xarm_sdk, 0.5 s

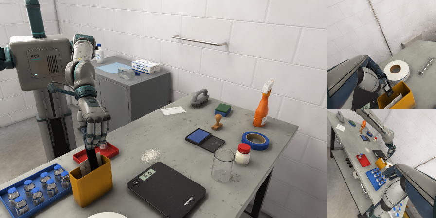R 490 -250 324, 0 0 -100, 71 70 0, 93, tips 15 -10 122, 21 103 119, 4 105 123, -13 105 119, -28 101 98. L 820 34 201, 25 -21 -95, -95 -22 -20, 0, tips 15 -43 121, 20 -59 122, 5 -54 123, -12 -54 120, -27 -54 107. Camera 1396 -60 591, -77 45 -45, 50 87 2
right.set_servo_cartesian([489.5, -249.8, 323.7, 179.9, 0.3, 134.8])
right.set_gripper_position(850)
right.move_thumb(14.9, -9.7, 122.0)
right.move_index(21.3, 103.4, 119.1)
right.move_middle(4.0, 104.9, 122.9)
right.move_ring(-12.5, 105.4, 119.5)
right.move_little(-28.4, 101.5, 98.4)
left.set_servo_cartesian([820.2, 34.4, 201.5, -167.8, -14.8, -80.3])
left.set_gripper_position(0)
left.move_thumb(15.0, -43.2, 121.0)
left.move_index(19.7, -58.8, 121.8)
left.move_middle(5.0, -53.7, 122.7)
left.move_ring(-12.4, -53.8, 119.6)
left.move_little(-27.0, -54.5, 107.1)

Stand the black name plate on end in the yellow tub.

right.set_servo_cartesian([489.2, -249.9, 323.8, 179.9, 0.3, 134.8])
right.move_thumb(14.8, -9.7, 122.0)
left.set_servo_cartesian([816.0, 40.2, 144.4, -164.7, -13.8, -86.6])
left.move_thumb(11.6, -63.9, 110.0)
left.move_index(19.8, -46.9, 118.0)
left.move_middle(5.0, -39.9, 115.0)
left.move_ring(-12.4, -54.5, 119.6)
left.move_little(-27.0, -54.7, 106.9)
